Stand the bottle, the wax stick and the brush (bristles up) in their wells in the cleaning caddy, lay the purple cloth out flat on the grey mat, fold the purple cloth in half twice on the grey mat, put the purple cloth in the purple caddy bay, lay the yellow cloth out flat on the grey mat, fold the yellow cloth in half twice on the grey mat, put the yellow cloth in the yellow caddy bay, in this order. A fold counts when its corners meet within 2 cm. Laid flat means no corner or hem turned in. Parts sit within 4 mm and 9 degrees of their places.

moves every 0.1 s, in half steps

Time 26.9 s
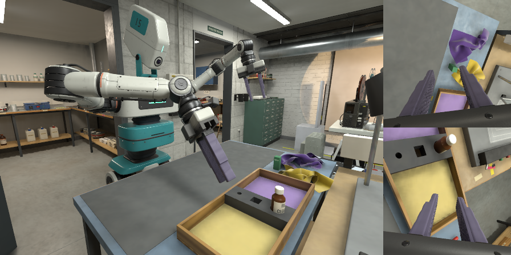C512 R522555356544582463527449418036e418495376 L584513483524596484591472468049e543466562

R474502481488474518500 L508528484500532490500
R474502481488474518500 L507528482499532492500
R475500480488474518500 L507528482499534492500
R477502481489474517500 L508528484500534490500
R480502481490474515500 L508528484502532488500
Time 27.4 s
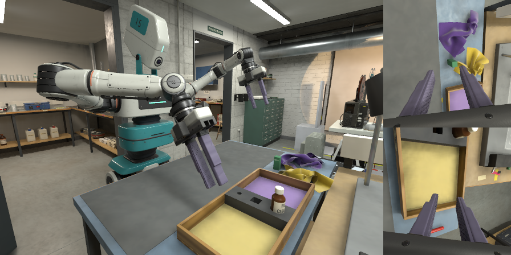C512 R516555351539585464552447433036e414494375 L587520478527594477575465444049e546472564

R479506478490472515500 L505530484504530488500
R479510478490470515500e486498499 L505530484507528485500
R481514479491470514500 L507532485507528482500
R482514480493470512500 L506534487507528482500
R482516480493470512500 L504534488508528484500
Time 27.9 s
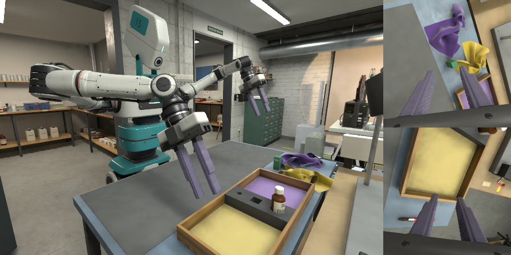C512 R510558345537587467577451459036e410495374 L588530473533591474548460422049e547475564

R481514479493470512500 L504534485510528482500
R481514479491470514500 L504536483510528482500e508516496
R481514479493470515500 L504534485507528482500
R481514479494470513500 L506534487507528482500
R482514480493468512500 L505532484510528482500
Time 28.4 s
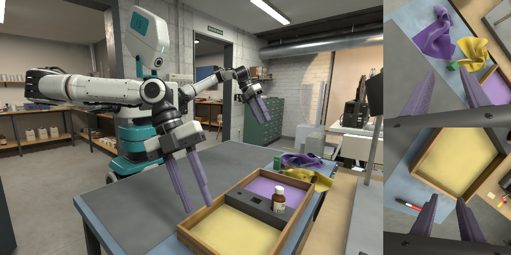C512 R505562339535589472591460487036e407498374 L590540469541586471517461409049e549478563

R481516479493468512500 L502532481510528482500
R481516476493470512500 L504532483507530482500
R481514479491470514500e500500500 L504532485508530484500
R481514479491470514500 L506534487510528482500
R482514478494470513500 L504532483508528481500
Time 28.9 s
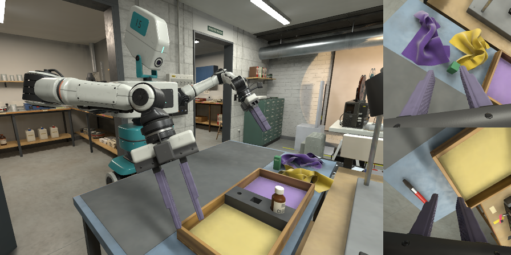C512 R499566333532591475594472517036e407499373 L591549465547582466485470406049e551480561

R481516479494470513500 L504532483507528482500
R482516480491468514500 L503532484508528484500
R479514478491470514500 L501536486510528482500
R481514476493470512500 L503534484508528481500
R481516476493470512500 L504532485507528482500
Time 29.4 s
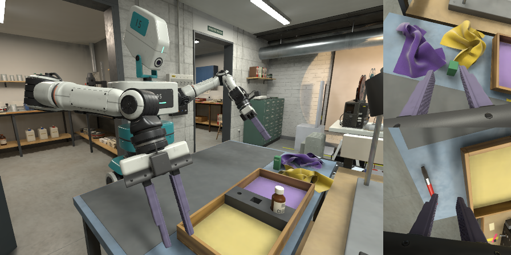C512 R494570327527594478588485546036e407501373 L591558460551576459456483412049e553482559

R481516476491470514500 L503532484508528484500
R481514479491470514500 L503532484508528484500
R482514480493472512500 L504530485508524484500
R485512483494476511500 L503524487506520487500
R492508488497484507500 L502516491505516491500e507514498
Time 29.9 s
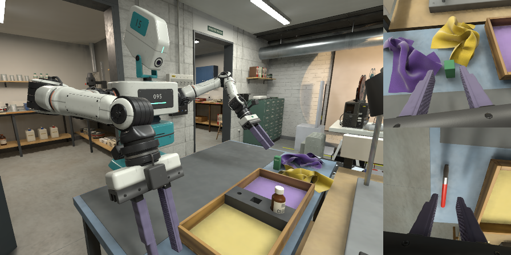C512 R489574321522595478573499569036e409504373 L592566456551572453434497425049e555485555

R495504493497492503500 L501510496502510494500
R498500496499496502500
R498500499
hold
R500500500
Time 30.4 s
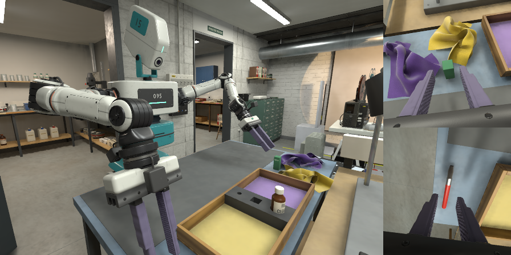C512 R488575320521595478570501572036e410504373 L592568455551571451431500428049e556486556

L500500500500500500492
L504504498
L507508495
L508512491
L510516485e504494473
L514522483e505490463
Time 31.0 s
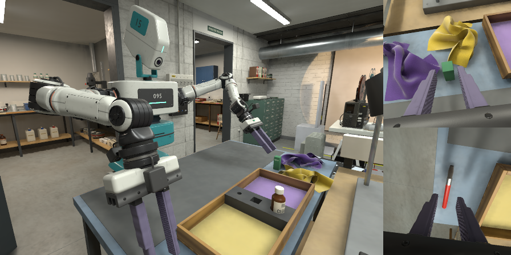C512 R488575320521595478570501572036e410504373 L594570453551571451431500428041e556486552

L518526481
L521528481
L519528480
L518524481
L513518484
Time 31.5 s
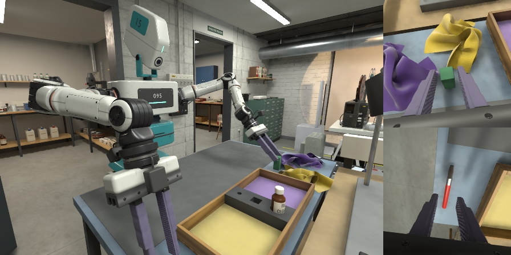C512 R488575320521595478570501572036e410503373 L599578448551571451431500428041e559488543

L509512489
L505508494
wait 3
L500500500500500500496
hold
hold
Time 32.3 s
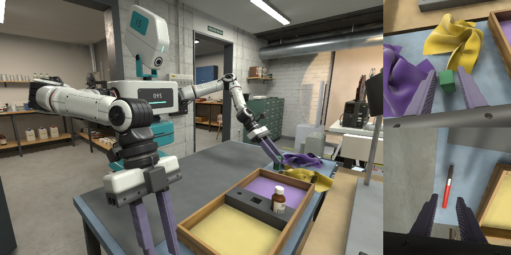C512 R488575320521595478570501572036e410503373 L601580446551571451431500428041e559489541

hold
hold
L500500500500500500496
hold
L500500500500500500496
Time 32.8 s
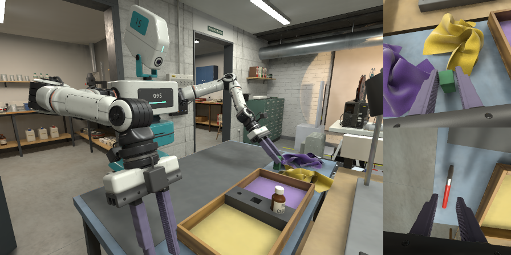C512 R488575320521595478570501572036e410503373 L601580446551571451431500428033e559489541

hold
L500500500500500500496
hold
L500500500500500500496
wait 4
L499494502
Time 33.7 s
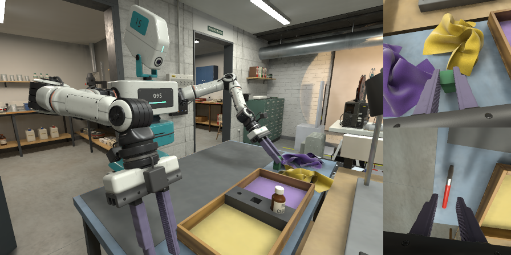C512 R488575320521595478570501572036e410503373 L601580446551571451431500428024e559489541

L500486503
L498472506
L495458506
L490446510
L486438517e482466532
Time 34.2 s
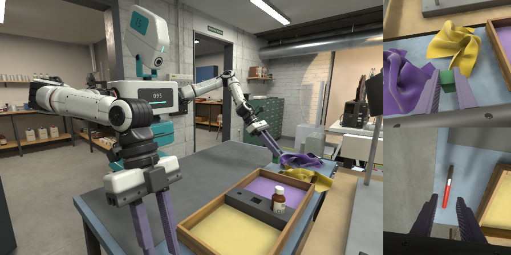C512 R488575320521595478570501572036e410503373 L600572447551571451431500428024e557483544

L483436527
L478438539
L473440545
L468442552e473488571
L469442557
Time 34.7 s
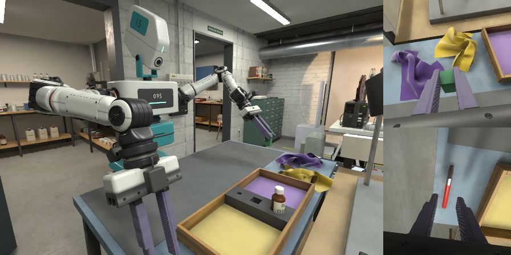C512 R488575320521595478570500572036e410503373 L593553459551570451431500428024e550476561

L470440558
L469440560
L468442559e467534576
L467442556
L469442554
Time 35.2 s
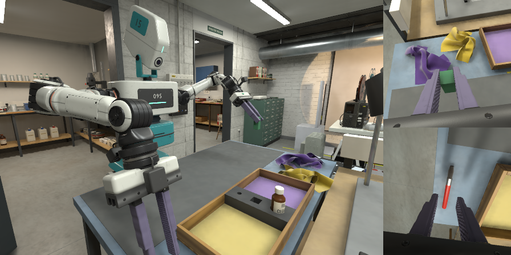C512 R488575320521595478570501572036e410504373 L584537475551570450430500428024e540484583

L471448548
L474458541e494556529
L482472529
L490482518
hold
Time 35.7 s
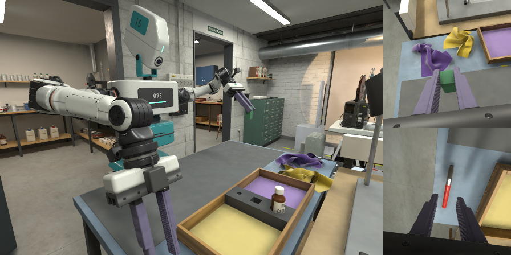C512 R488575320521595478570501572036e410503373 L577526484551571451431500428024e539497591

L500498503
hold
hold
L503506503
L505514507
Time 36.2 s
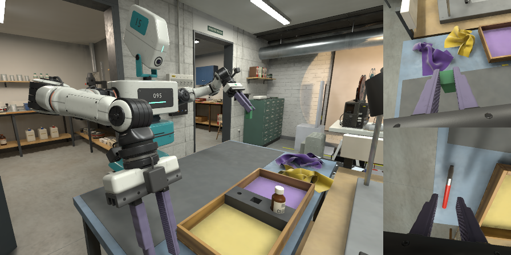C512 R488575320521595478570501572036e410503373 L578527485551571451431500428024e539499591

L505528509e526610480
L507540511e525638469
L510552516
L512558523
L513558519
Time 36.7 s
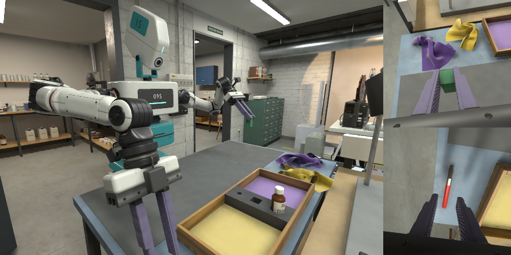C512 R488575320521595478570501572036e410504373 L580540489551571450430499428024e542533584

L513554506
L511546483
L506540464
L505530450e524476483
L504526441
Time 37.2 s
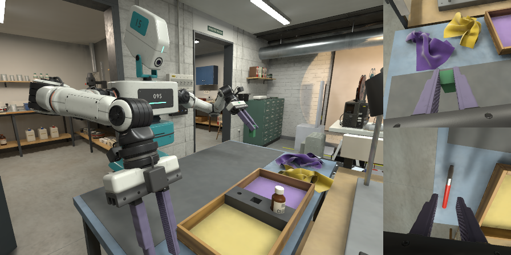C512 R488575320521595478570501572036e410504373 L582550482551571452431500428024e542537582

L496520435e532520441
L484514428
L473508422
L466502418
L462498417
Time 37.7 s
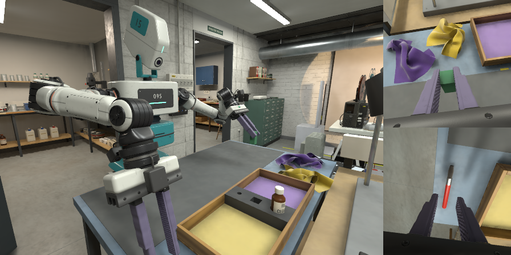C512 R488575320521595478570501572036e410504373 L576554460551571451431500428024e550545559

L464498417
L463502418e502522399
L463502418
L463504418
L465504420
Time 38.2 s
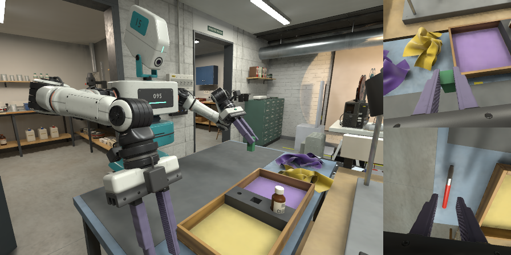C512 R488575320521595478570501572036e410504373 L566555437551571452431500428024e551550531

L465504420
L465502420e480502417
L463500418
L462500420
L463500421
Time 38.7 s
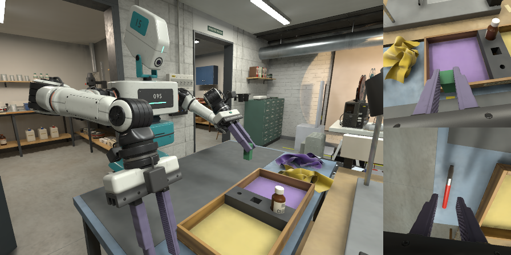C512 R488575320521595478570501572036e410504373 L556555415551571452431500428024e546549508

L465500420
L464500417
L464502417
L473506416
L484510418
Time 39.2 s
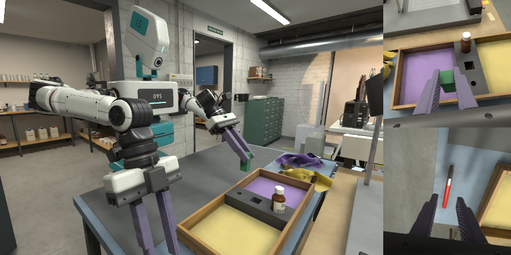C512 R488575320521595478570501572036e410504373 L548556391551571452431501428024e537543489

L497514418
L508518417
L514524426
L514528439
L510530459
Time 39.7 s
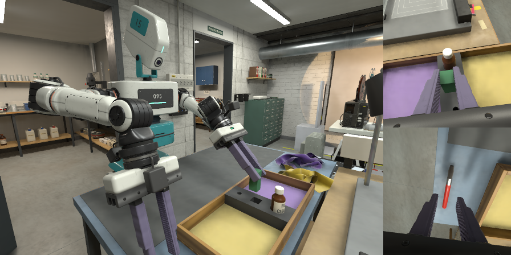C512 R488575320521595478570501572036e410504373 L550562373551571452431501428024e527536477

L506528479
L503524493
L503518500
hold
hold
